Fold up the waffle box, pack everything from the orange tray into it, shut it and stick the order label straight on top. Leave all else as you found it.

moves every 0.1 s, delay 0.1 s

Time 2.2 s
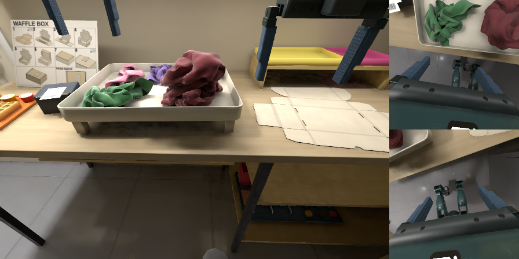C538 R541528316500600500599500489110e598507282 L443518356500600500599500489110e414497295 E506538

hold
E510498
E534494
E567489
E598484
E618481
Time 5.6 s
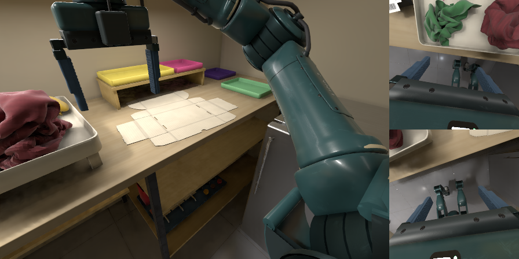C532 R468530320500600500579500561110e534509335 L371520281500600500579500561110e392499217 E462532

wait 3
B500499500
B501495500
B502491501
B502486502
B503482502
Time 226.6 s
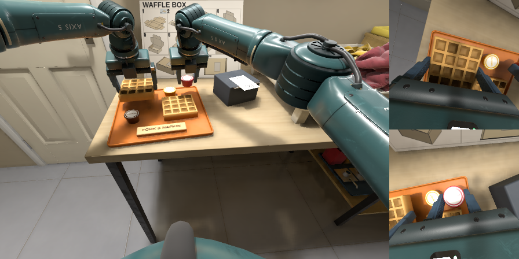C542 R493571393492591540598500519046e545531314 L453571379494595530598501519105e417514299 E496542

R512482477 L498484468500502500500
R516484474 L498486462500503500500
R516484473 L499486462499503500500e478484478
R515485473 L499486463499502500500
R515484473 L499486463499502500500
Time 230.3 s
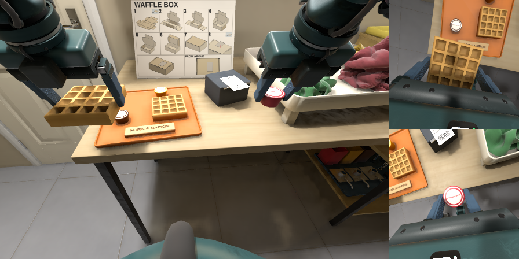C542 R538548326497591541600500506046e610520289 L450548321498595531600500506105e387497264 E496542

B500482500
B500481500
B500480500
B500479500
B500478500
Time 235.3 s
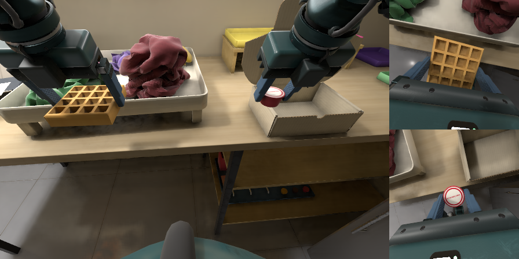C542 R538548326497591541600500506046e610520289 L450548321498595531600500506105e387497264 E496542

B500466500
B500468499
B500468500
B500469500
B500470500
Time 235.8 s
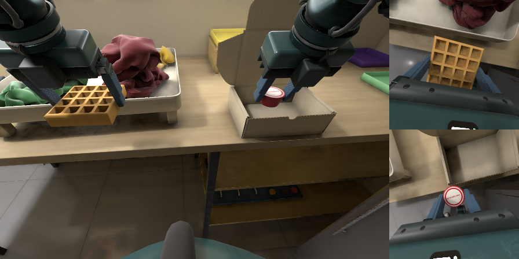C542 R538548326497591541600500506046e610520289 L450548321498595531600500506105e387497263 E496542

B500472500
B500473500
B500474500
B500474500
B500475500
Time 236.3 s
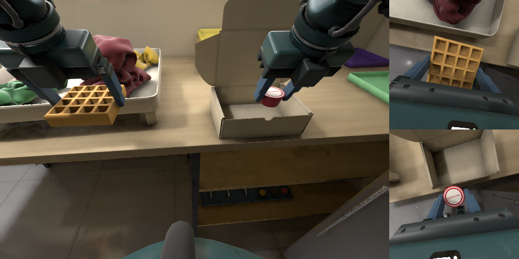C542 R538548326497591541600500506046e609520289 L450548321498595531600500506105e386497263 E496542

B500477500
B500478500
B500479500
B500481500
B500482500
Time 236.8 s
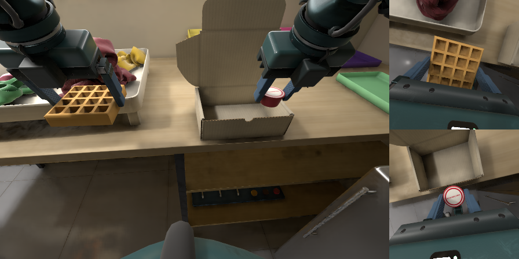C542 R538548326497591541600500506046e609520289 L450548321498595531600500506105e386497263 E496542

B500483500
B500484500
B500485499
B500487500
B500489500
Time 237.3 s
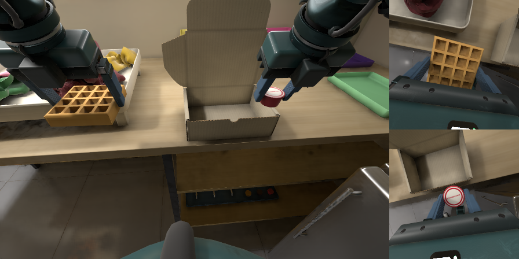C542 R538548326497591541600500506046e610520289 L450548321498595531600500506105e387497264 E496542

B500490500
B500491500
B500493500
B500494500
B500495500
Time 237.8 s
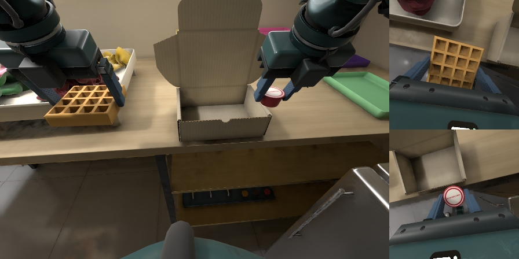C542 R538548326497591541600500506046e610520289 L450548321498595531600500506105e387497264 E496542

B500497500
hold
hold
hold
hold
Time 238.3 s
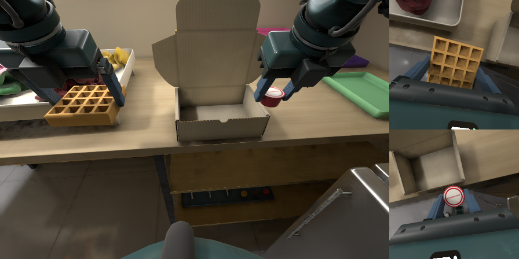C542 R538548326497591541600500506046e610520289 L450548321498595531600500506105e387497264 E496542

R497504516
R493508532
R491510538500499500500
R492509538
R493508537
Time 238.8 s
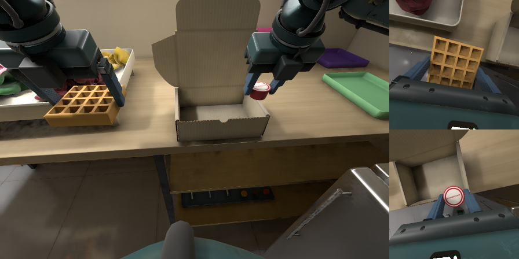C542 R535552341497591540600500507046e605522295 L450548321498595531600500506105e387497264 E496542

R492508538
R492508538501499500500
R493510537
R495513531
R497515524e491504507
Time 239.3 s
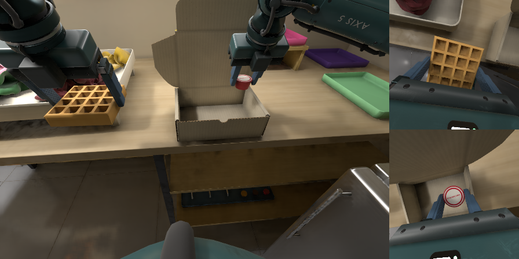C542 R532557359497591540600500508046e598524301 L450548321498595531600500506105e387497264 E496542

R498516521
R498517519
R498521513
R499525506
R500527503
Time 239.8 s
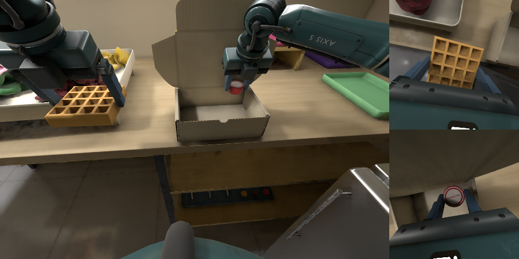C542 R531569369497591541600500508046e594530304 L450549321498595531600500506105e387497264 E496542

R501527503
R500525503
R499522502 L501500501
R500514501 L504500504
R500508500 L508501508
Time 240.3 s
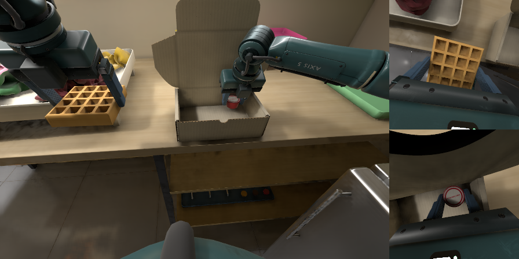C542 R531581370497591541600500508046e594535305 L450549321498595531600500506105e388497264 E496542

R500505500 L510502510
R500505500 L510501510
L506500506
hold
hold
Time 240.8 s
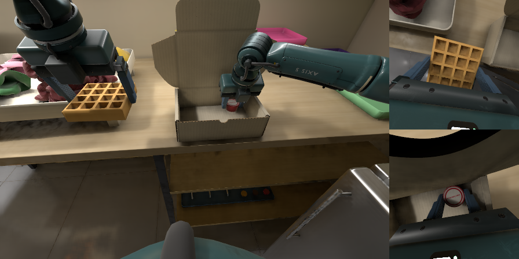C542 R531583370497591541600500508046e594536305 L454549325498595531600500506105e391496268 E496542

hold
hold
R500500500500500500507 L504501504500499500500
L508501509
L511501511
R500499500 L511501510
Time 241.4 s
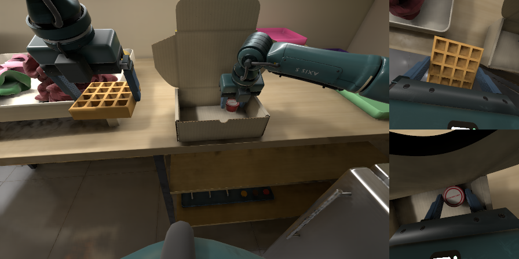C542 R531583370497591541600500508053e594536305 L457550328497595530600500507105e395495271 E496542

R500493498 L510501510
R500486495 L510501511
R501480494 L510501510
R501476494 L510501510
R500474494 L510500510500499500500
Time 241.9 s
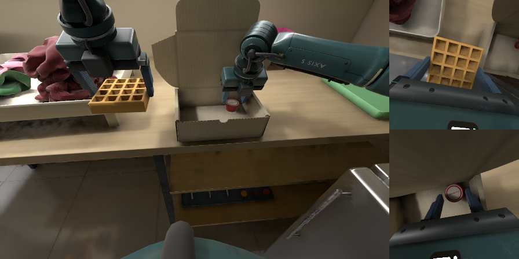C542 R531575368497591541600500508053e595532304 L463550334497595531600500507105e400495277 E496542

R500474494 L510501510
R501474494 L511501510e513497507
R501475494 L510501510
R501485496 L506500506
hold
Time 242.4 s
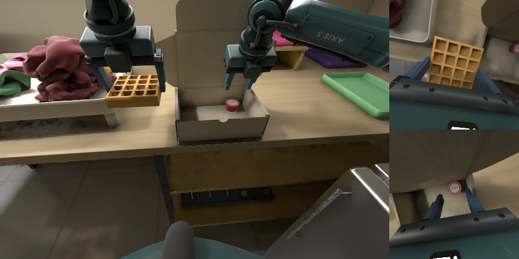C542 R532562365497591541600500508053e595527303 L468551339497595530600500508105e406494281 E496542

hold
hold
R508495486499500500504 L504500504
R516490472 L510500509
R520487467 L520502511
R519487468e523493480 L527504512
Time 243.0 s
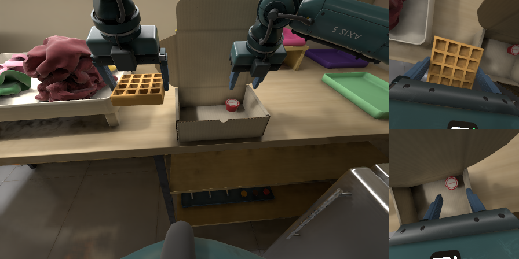C542 R535560359497591541600500508057e600526300 L470551341497595530600500508105e409494282 E496542

R519488468500501500500 L530505513
R519488468 L530504513
R519487468 L530503513
R519487468500500500504 L531504513e532502511
R519487467 L532504513
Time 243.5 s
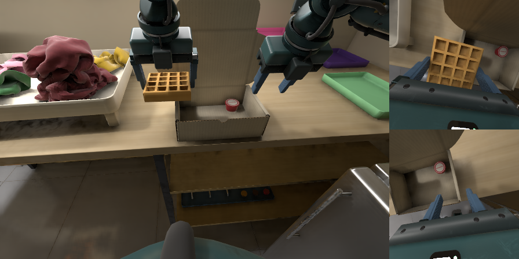C542 R546552340497591541600500507057e614524286 L487553348497595530600501508105e428495291 E496542

R517489469499501499500 L531504513
R510493481499501499497 L530504514
L528505513
L520508509
R500500500 L512512505
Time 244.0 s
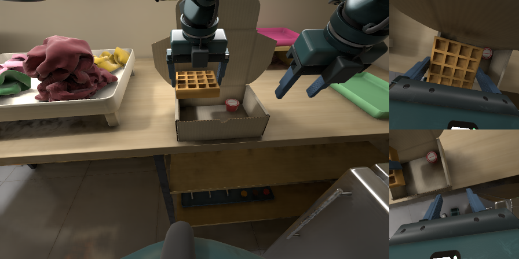C542 R552548329498591541600500506058e618524281 L504556355497595530600501508105e444501296 E496542

L507513504
L506514503
L504516503
L501517501
L500511500
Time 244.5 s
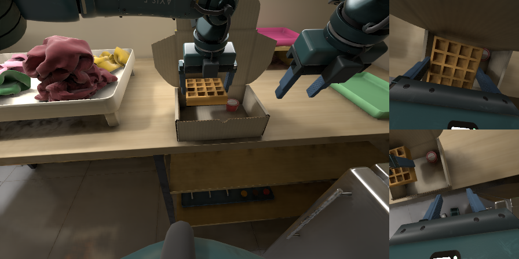C542 R552548329498591541600499506058e618524281 L507564357497595530600500508105e446505299 E496542

hold
L500500500
hold
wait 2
L500508500
L500516500
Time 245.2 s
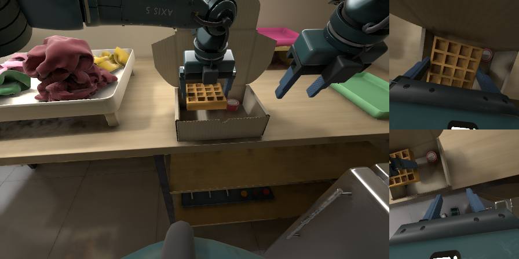C542 R552548329498591541600499506058e618524281 L507566357497595530600500508105e446505299 E496542

L500521500
L501519500e502505502
L501517500
L500514500
L499513500
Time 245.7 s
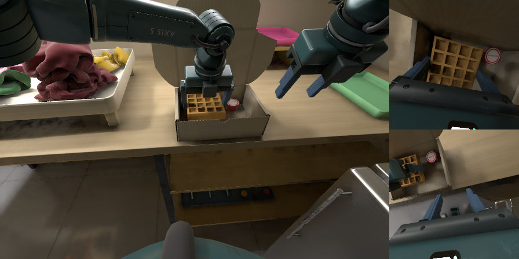C542 R552548329498591541600499506058e618524281 L507575357497595530600500508105e447508300 E496542

L500512500
L500509500
L500506501
L500504501
L500504500
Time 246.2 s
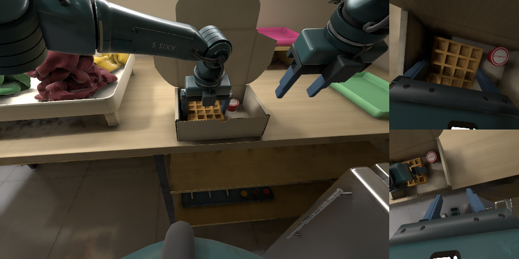C542 R552548329498591541600499506058e618524281 L507581357497595530600500508105e447511302 E496542

hold
hold
hold
L500500500500499500514
hold
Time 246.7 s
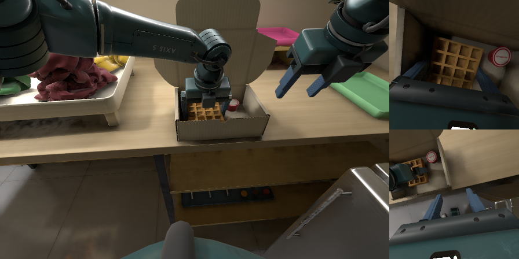C542 R552548329498591541600499506058e618524281 L507582357497595530600500508106e447511302 E496542

hold
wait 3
L500498499
L500495499
L500492499
L500492498
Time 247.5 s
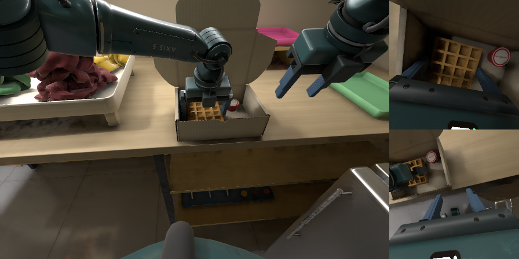C542 R552548329498591541600499506058e618524281 L507581357497595530600500509110e447510301 E496542

L500488497
L500480496
L501474495
L501473495
L501472495
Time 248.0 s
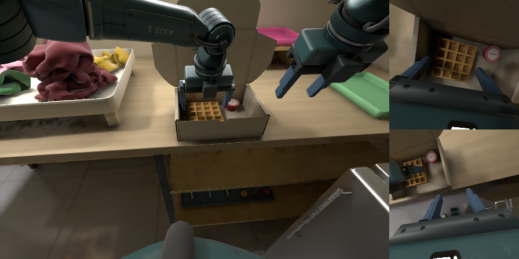C542 R552548329498591541600499506058e618524281 L507571355497595531600500509110e446505299 E496542

L500473495e500486492
L493477491
L480485484
L471490479500501500500
L468491477
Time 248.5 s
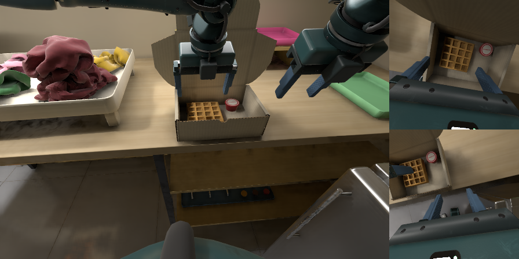C542 R552548329498591541600500506058e618524281 L502559349497595531600500509110e436497294 E496542

L468491478
L468490478
L469490478e468490482
L469491478
L469491477499501500500
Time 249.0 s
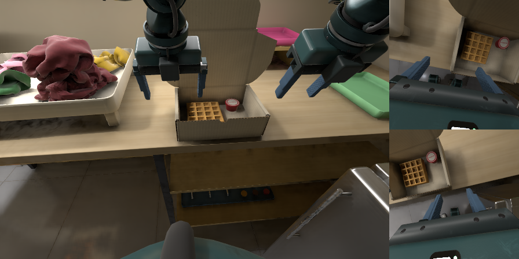C542 R552548329498591541600500506058e618524281 L486554338497595531600500508110e421492287 E496542

L469490477
L468490477e469497477
L468491478
L476493483
L489497492
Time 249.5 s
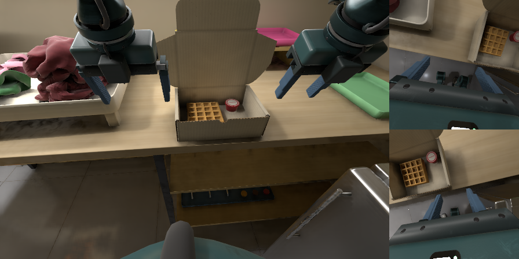C542 R552548329498591541600500506058e618524281 L467549325498595531600500507110e400492273 E496542

hold
hold
L500500500
hold
B500501500
B500503500
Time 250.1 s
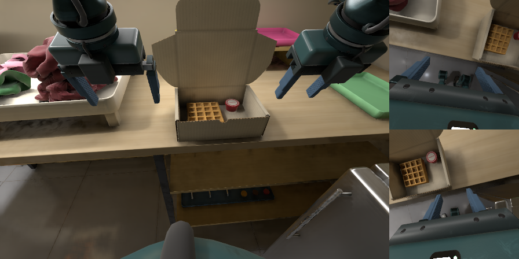C542 R552548329498591541600500506058e618524281 L466548324498595530600500507110e400492273 E496542

B500504500
B500506500
B500507500
B500508500
B500509500
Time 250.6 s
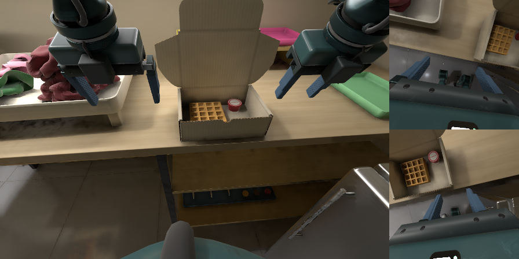C542 R552548329498591541600500506058e618524281 L466548324498595530600500507110e400492273 E496542

B500511500
B500513500
B500514500
B500515500
B500516500
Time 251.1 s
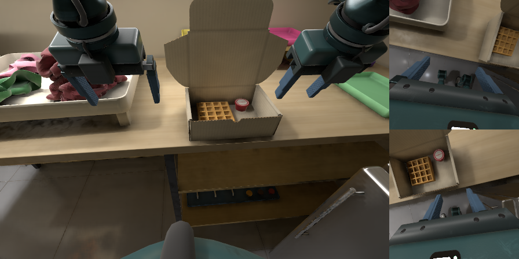C542 R552548329498591541600499506058e618524281 L466548324498595530600500507110e399492273 E496542

B501517500
B501518500
B500520500
B500521499
B500522499
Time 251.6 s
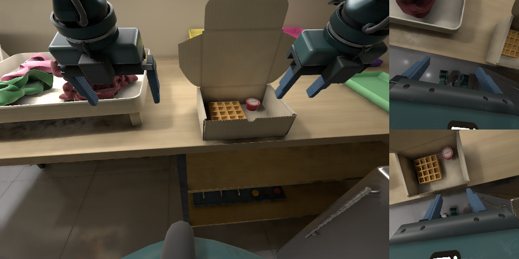C542 R552548329498591541600500506058e617524281 L466548324498595530600500507110e399492273 E496542

B500524500
B500525500
B500526500
B500527500
B500527500
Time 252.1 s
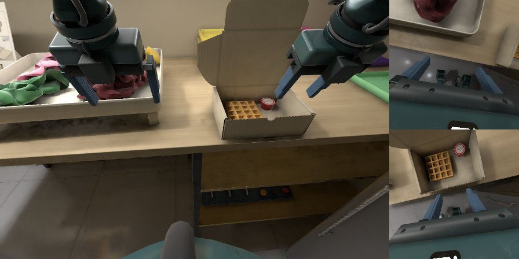C542 R552548329498591541600500506058e617524281 L466548324498595530600500507110e398492273 E496542

B501529500
B501530500
B500531500
B500531500
B500532499
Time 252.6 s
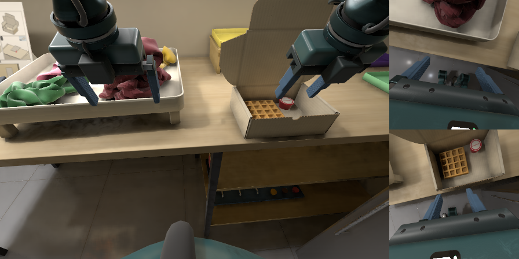C542 R552548329498591541600500506058e617524281 L466548324498595530600500507110e398492273 E496542

B500533499
B500535500
B501535500
B501535500
B500536500
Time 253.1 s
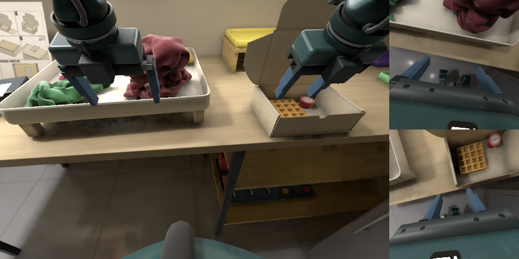C542 R552548329498591541600499506058e617524281 L466548324498595530600500507110e398492273 E496542

B500537500
B500538500
B500538500
B500539499
B501539499
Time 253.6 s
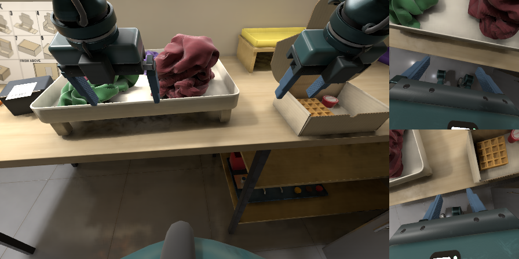C542 R552548329498591541600500506058e618524281 L466548324498595530600500507110e400492273 E496542

B501539500
B500539500
B500540500
B500541500
B501541500
